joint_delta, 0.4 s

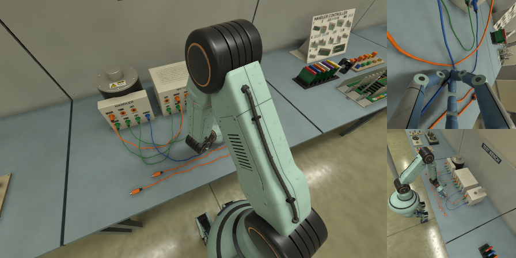R joints -10 35 136 75 -56 58, 386 -126 36, 36 -74 -57, -65 -64 41, 8, tips 0 -13 147, 7 4 144, -12 9 147. Torso joints 280. Base. Head -22 55. Camera 39 183 670, 53 -21 -82, -38 -93 0

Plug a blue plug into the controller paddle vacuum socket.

R508438532474517467492t500504499i500500500m504495497
